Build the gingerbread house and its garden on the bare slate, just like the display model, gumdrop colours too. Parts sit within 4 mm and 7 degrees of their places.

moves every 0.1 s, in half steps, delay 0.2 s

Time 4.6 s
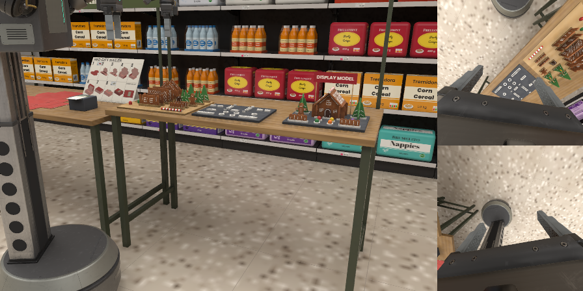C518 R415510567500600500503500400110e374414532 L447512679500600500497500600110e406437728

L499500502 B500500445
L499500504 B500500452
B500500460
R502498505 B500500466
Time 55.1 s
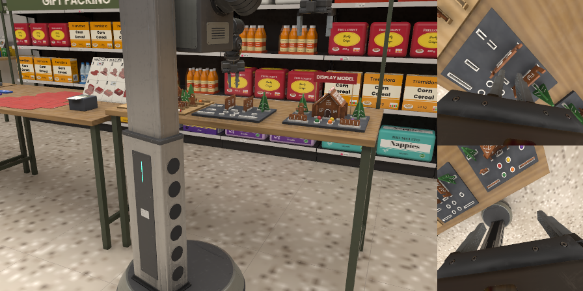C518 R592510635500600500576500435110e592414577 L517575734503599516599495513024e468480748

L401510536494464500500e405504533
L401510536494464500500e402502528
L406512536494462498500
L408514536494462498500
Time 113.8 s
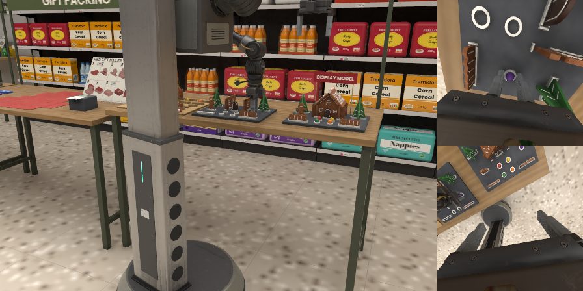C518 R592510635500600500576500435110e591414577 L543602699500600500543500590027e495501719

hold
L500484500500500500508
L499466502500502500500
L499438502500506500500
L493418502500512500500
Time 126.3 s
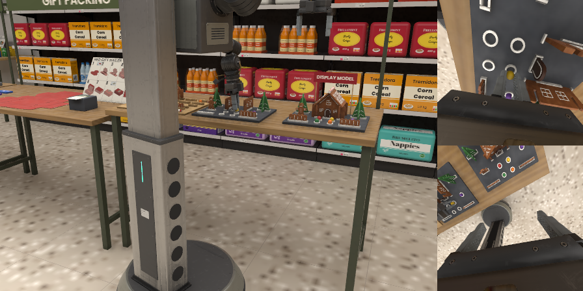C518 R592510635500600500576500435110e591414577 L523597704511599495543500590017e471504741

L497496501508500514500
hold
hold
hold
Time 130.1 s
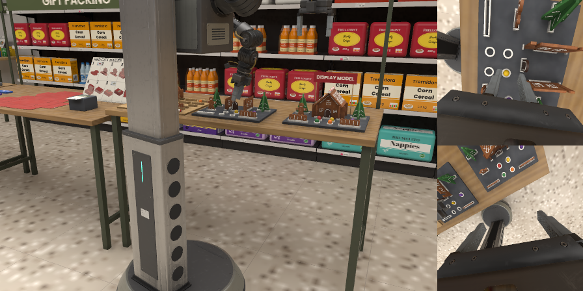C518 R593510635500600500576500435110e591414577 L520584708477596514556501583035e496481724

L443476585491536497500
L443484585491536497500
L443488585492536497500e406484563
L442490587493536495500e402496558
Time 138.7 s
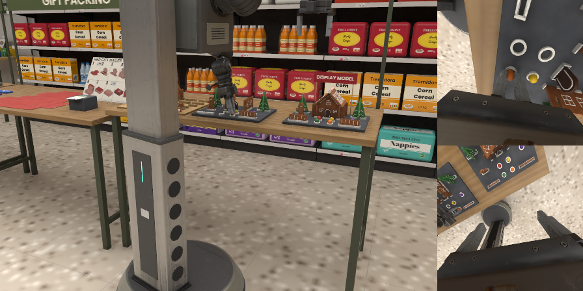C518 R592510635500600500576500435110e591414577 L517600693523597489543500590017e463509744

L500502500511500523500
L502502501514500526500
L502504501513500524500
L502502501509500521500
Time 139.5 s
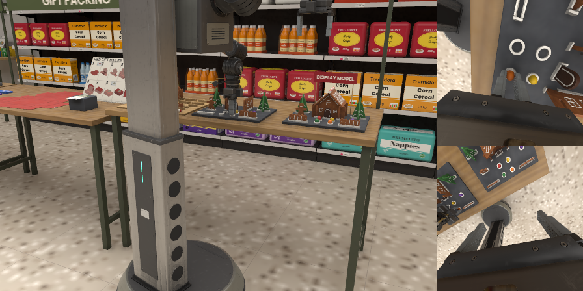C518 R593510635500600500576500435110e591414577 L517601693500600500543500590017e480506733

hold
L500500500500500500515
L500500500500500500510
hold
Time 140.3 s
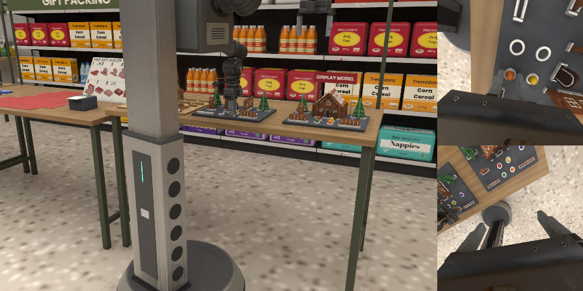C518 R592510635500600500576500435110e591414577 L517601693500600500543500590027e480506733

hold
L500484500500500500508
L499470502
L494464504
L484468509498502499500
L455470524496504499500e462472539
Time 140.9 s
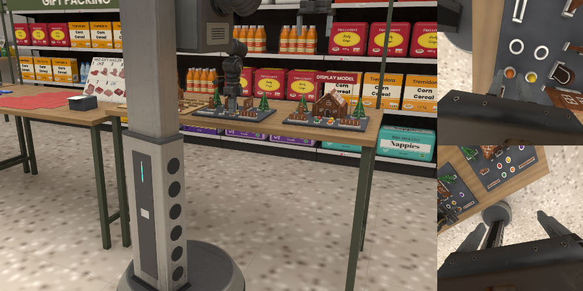C518 R592510635500600500576500435110e591414577 L517598693500600500543499590034e480504734

L426476539497504497500
L407486551498504495500
L401494555497506497500
L396496556497506497500
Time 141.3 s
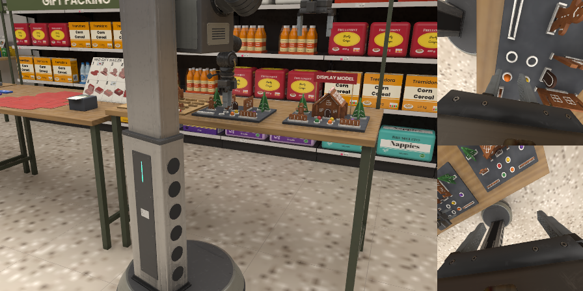C518 R593510635500600500576500435110e591414577 L509592698502600499545500589035e473499742

L399496554497506497500
L400498552495504496500e365488542
L401500553497504497500e362488532
L402500551498506495500e358488520
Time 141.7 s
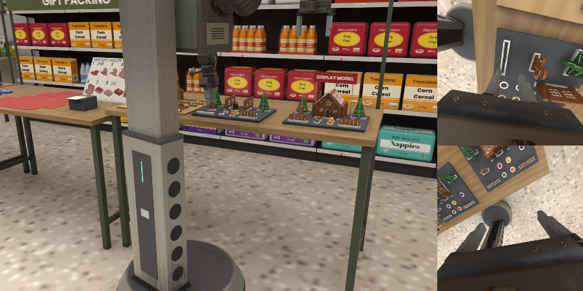C518 R592510635500600500576500435110e591414577 L488591709505600497548500588035e448498754

L398500550498506495500e352486509
L398498550497504497500e351482498
L398498552497504497500e349478487
L403498554498506495500e358476475
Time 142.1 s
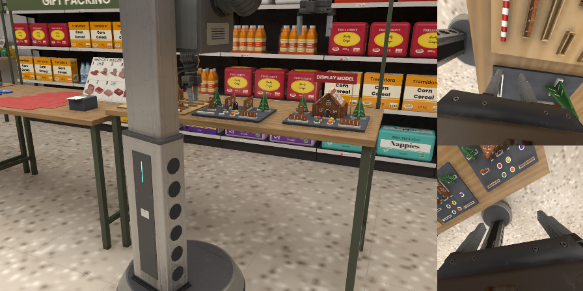C518 R592510635500600500576500435110e591414577 L468591720508600495552500586035e419495758

L405500556498506495500
L403500556497504497500
L400498552497504497500
L400498551498506495500
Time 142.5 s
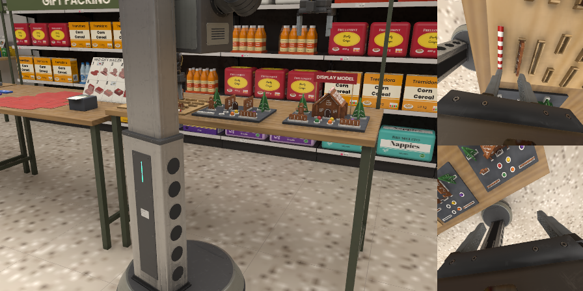C518 R592510635500600500576500435110e591414577 L447590731511599492555501584035e389490754

L400500551498506495500
L403500549498504495500
L403500549497504497500
L402500551497506497500
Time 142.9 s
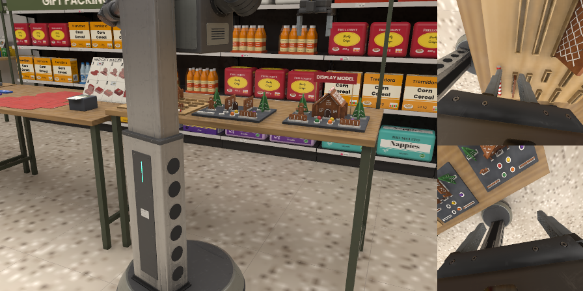C518 R592510635500600500576500435110e591414577 L426590742514598489558501582035e367486743

L401500555497506497500
L400500557498506495500
L400500557
L402502551499504497500
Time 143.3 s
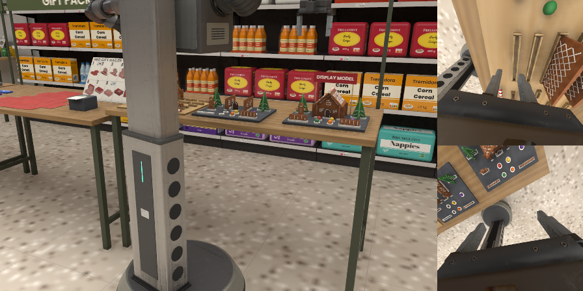C518 R592510635500600500576500435110e591414577 L406590753516598486561501579035e356482735

L408506547499504497500
L428510539499504497500
L449512528499504497500
L473514516
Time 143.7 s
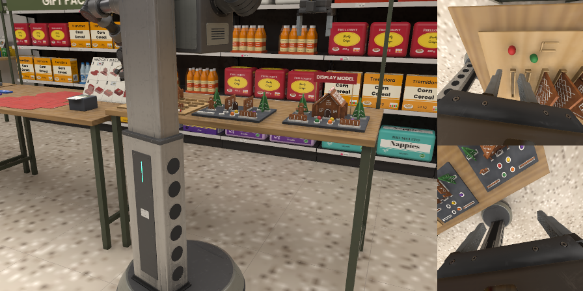C518 R592510635500600500576500435110e591414577 L386591764519597484563500577035e354482732

L489514507
L497510501
hold
hold
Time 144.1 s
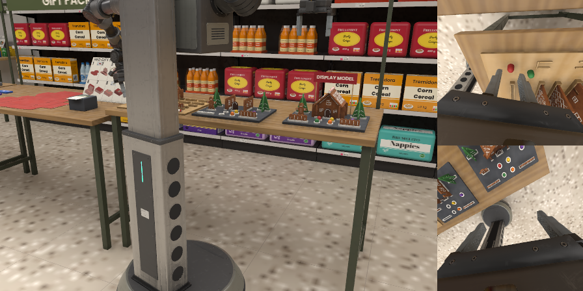C518 R592510635500600500576500435110e591414577 L378594768520597483565500576035e356483734

hold
L503508499
L505518498
L506528496
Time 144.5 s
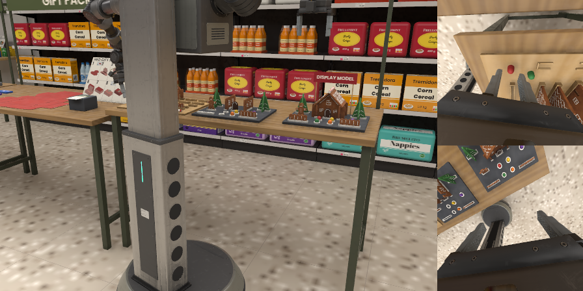C518 R592510635500600500576500435110e591414577 L378594768520597484565500576035e356484734

L506530496
L506526496e514506514
L506520496
L504510500500500500500
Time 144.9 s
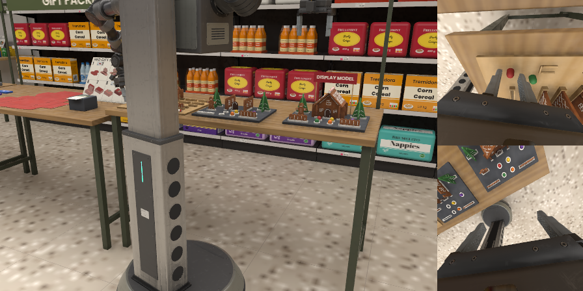C518 R592510635500600500576500435110e591414577 L379600767520597483565500576035e358486736

L499504497
hold
L500500500500500500477
L500500500
hold
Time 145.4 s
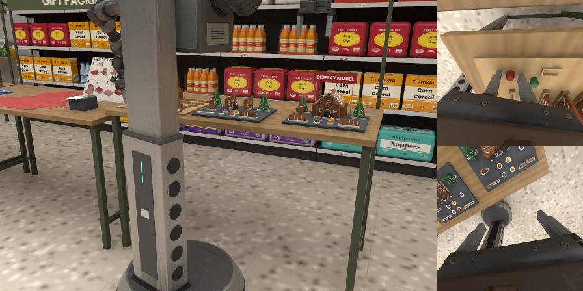C518 R592510635500600500576500435110e591414577 L380602767520597483565500576035e360486737

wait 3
L500500500500500500494
hold
hold
L500488500
L503478497
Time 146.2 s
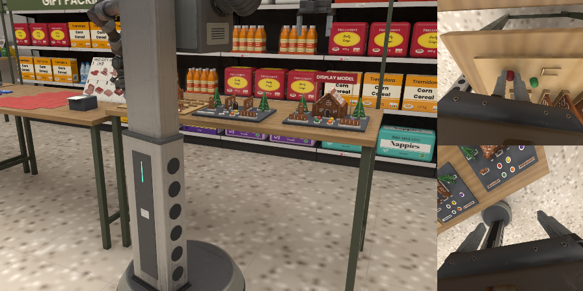C518 R592510635500600500576500435110e591414577 L380602767520597483565500576016e360486737

L516474491
L533478485499498497500
L563476474497496497500
L584476463497494497500
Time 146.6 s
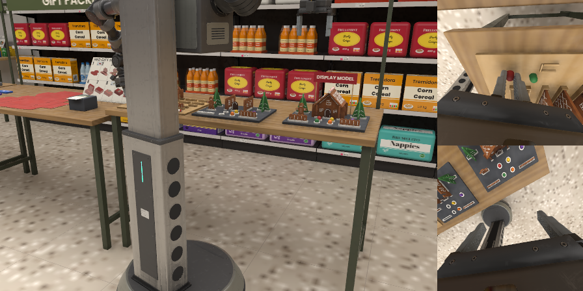C518 R592510635500600500576500435110e591414577 L381599766520597483565500576016e358485736

L599474458498496495500
L600476454496496494500
L605478453496494494500
L604482455496494494500
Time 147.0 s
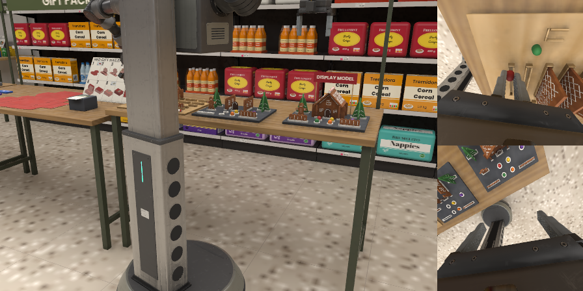C518 R592510635500600500576500435110e591414577 L397594760523596483562500578016e356483735

L601484456498494495500
L604484455498494495500
L603484453496496494500e539504532
L602480455496496494500
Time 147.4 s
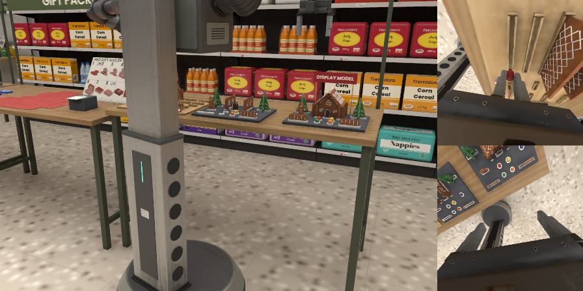C518 R592510635500600500576500435110e591414577 L418590750527595482559499581016e360484738

L603480457498494495500
L604482455498494495500
L603482457496496494500
L601482456496496494500
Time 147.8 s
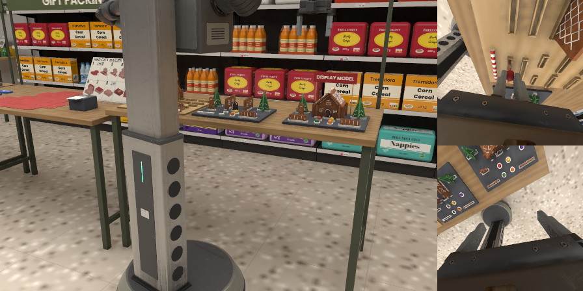C518 R592510635500600500576500435110e591414577 L440586741531593481556499583016e369485744

L602482455498494495500
L603480453498494495500e586512534
L603480453497496497500e594510533
L603482453495496496500e598510528
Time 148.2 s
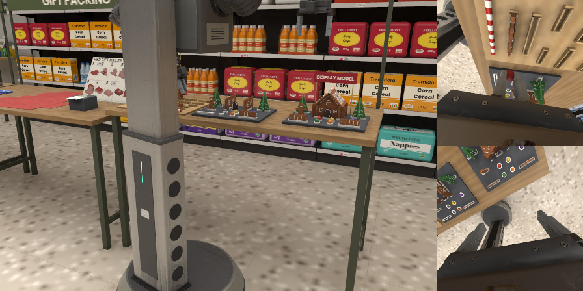C518 R592510635500600500576500435110e591414577 L461582732535592480552499585016e383489752

L605486453496494494500e599514522
L604490455498494493500e601516516
L604502455498494495500
L602518455496494494500
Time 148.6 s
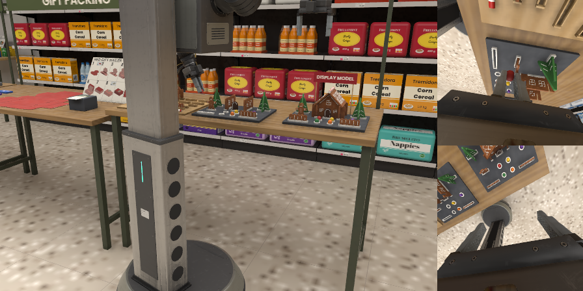C518 R592510635500600500576500435110e591414577 L483579722538590479549500587016e403491757

L592538457496494494500
L574554468498494495500
L547566483498494495500e540552483
L520568497
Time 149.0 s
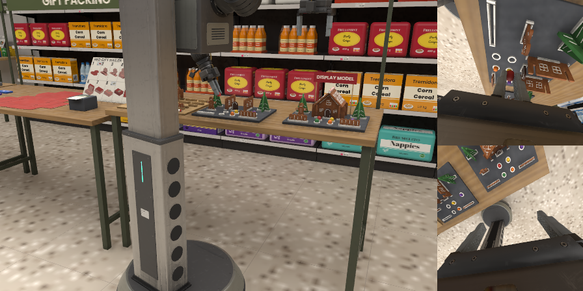C518 R592510635500600500576500435110e591414577 L504582713542588478546500589016e424498758

L504556501
L497536501501500498500
L497518501
hold
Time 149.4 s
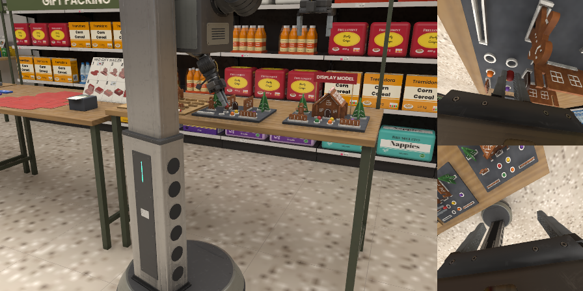C518 R592510635500600500576500435110e591414577 L510595710545587478543500590016e430508754

hold
L498500499
hold
hold
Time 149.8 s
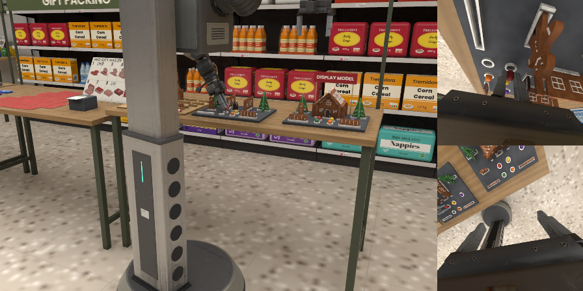C518 R592510635500600500576500435110e591414577 L510597711545587478543500590016e430509754

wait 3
L497506503
L494512504
L495512502
L497510501
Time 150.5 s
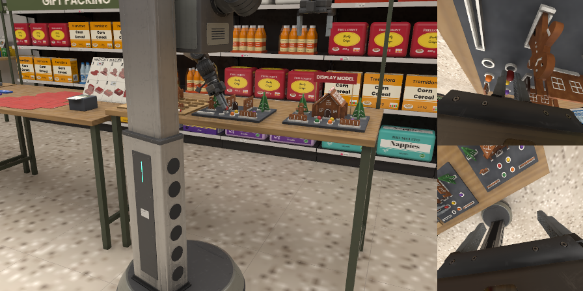C518 R592510635500600500576500435110e591414577 L510598711545587479543500590016e430510754

L497506501
L498504499
L497504501504498508500
L497504501507498515500
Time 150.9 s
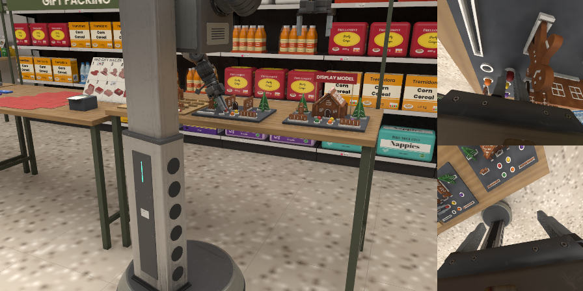C518 R592510635500600500576500435110e591414577 L509600711545587478543500590016e429511753

L497504501511500523500
L497504501513500528500
L497506501512500526500
L497504501509500521500
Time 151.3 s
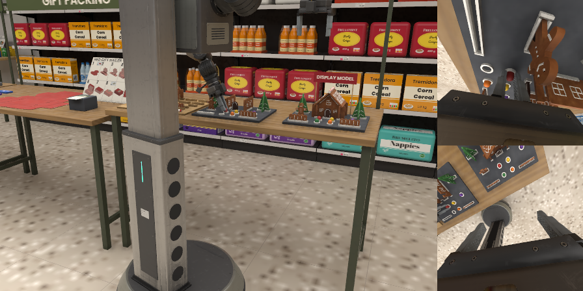C518 R592510635500600500576500435110e591414577 L509600711537591482543500590016e436509753

hold
hold
hold
L497500501
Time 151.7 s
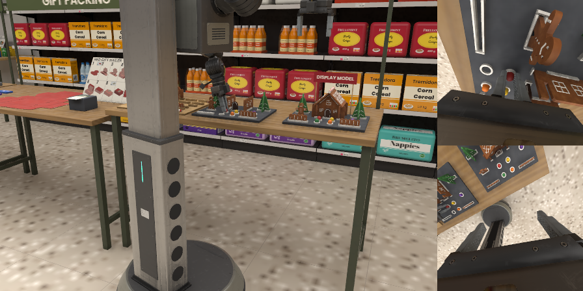C518 R593510635500600500576500435110e591414577 L509601711524597489543500590016e447507751

hold
hold
hold
L497500501500500500515
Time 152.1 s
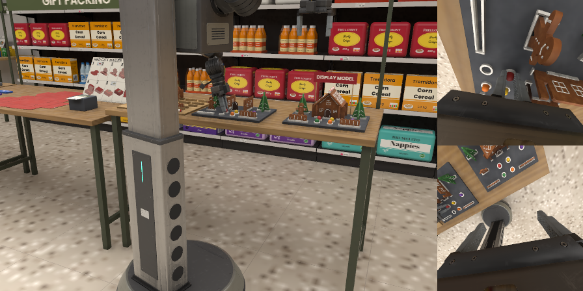C518 R593510635500600500576500435110e591414577 L509601711524596489543500591016e447507751

L497500501500500500511
hold
hold
hold
hold
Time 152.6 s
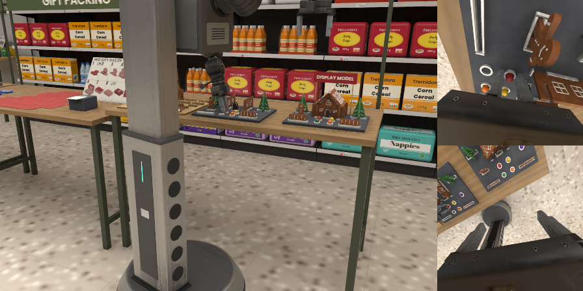C518 R592510635500600500576500435110e591414577 L509601711524596489542500591031e447507751

hold
L501498498500500500506
L500500500
L500500500
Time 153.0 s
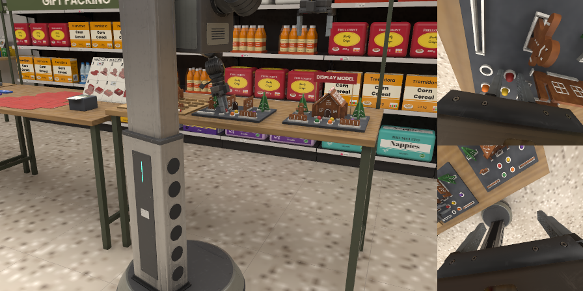C518 R592510635500600500576500435110e591414577 L509601711524596489542500591027e447507751

hold
hold
L497484501500500500507
L494464504502500501500
L491434507501500503500
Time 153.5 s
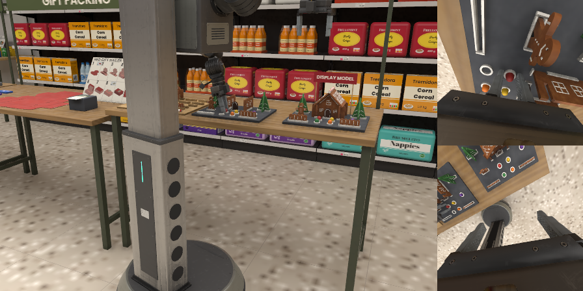C518 R592510635500600500576500435110e591414577 L509601711524596489542500591027e447507751

L483416511
L464416523502500505500
L438434535502500505500e451440522
L414462547502502507500e423454523
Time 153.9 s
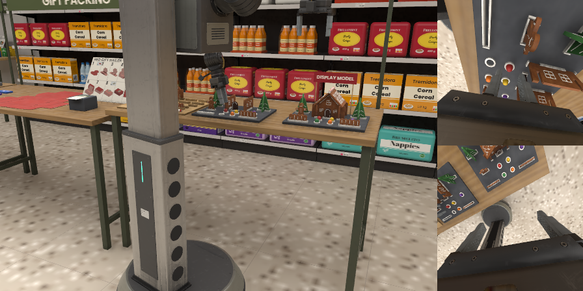C518 R592510635500600500576500435110e591414577 L507589712523597489542500591034e446499754

L399484554502502507500e401472519
L394498557502500507500e391484513
L396502557502500505500e387488505
L396502557502500505500e387482499
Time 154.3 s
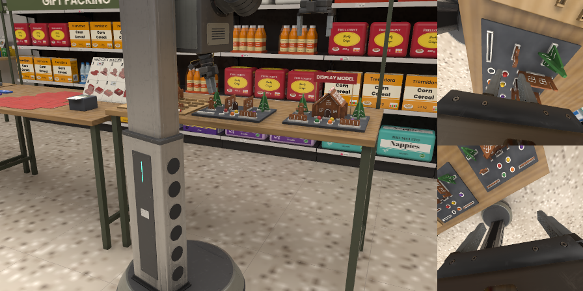C518 R593510635500600500576500435110e591414577 L491580721519598491543500590034e431489759

L398500556502500505500e393486490
L398500556502500505500e393486484
L396502556502500505500
L396502557502500507500
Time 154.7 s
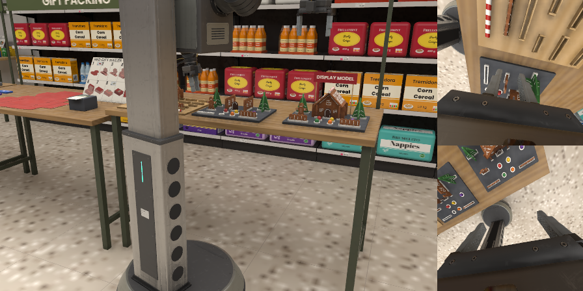C518 R592510635500600500576500435110e591414577 L470580733515599493543500590034e407486759

L395500559504500508500
L396498557504500506500
L393498559504500506500
L394500557502500505500
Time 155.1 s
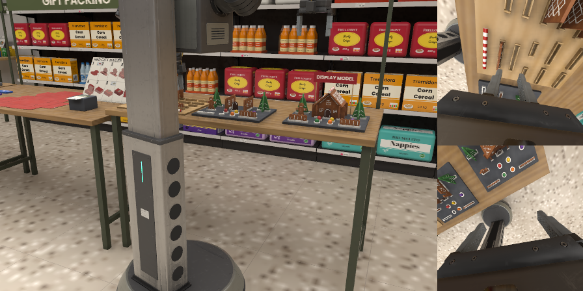C518 R592510635500600500576500435110e591414577 L448580745511599494543500590034e386483753

L394502555502500505500
L394500555502500505500
L394498555504498508500
L396500556
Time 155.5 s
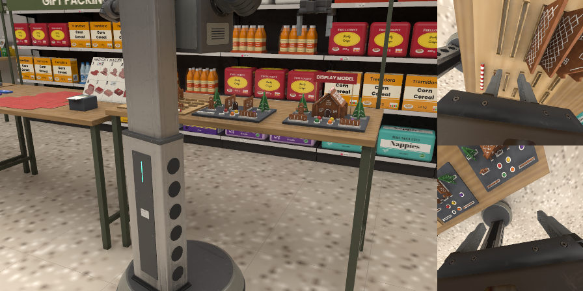C518 R592510635500600500576500435110e591414577 L426580757508600496543500590034e369482745

L399504554502500505500
L401514555504500506500
L409528550504500508500
L434548533
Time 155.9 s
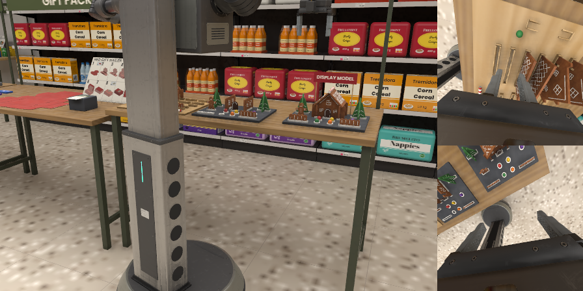C518 R592510635500600500576500435110e591414577 L404580769504600498543500590034e360481738

L463562520502500505500e518510515
L486554510e522508517
L498534506
L503514499
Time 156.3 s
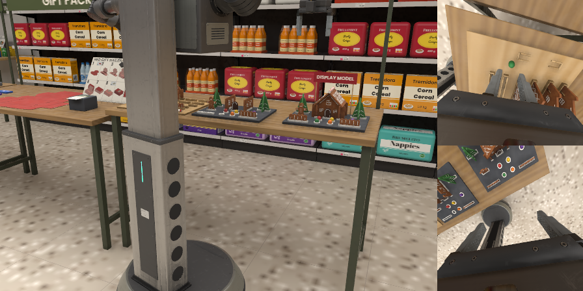C518 R592510635500600500576500435110e591414577 L390589776501600499543501590034e360482738

L501504498
hold
hold
L500500500
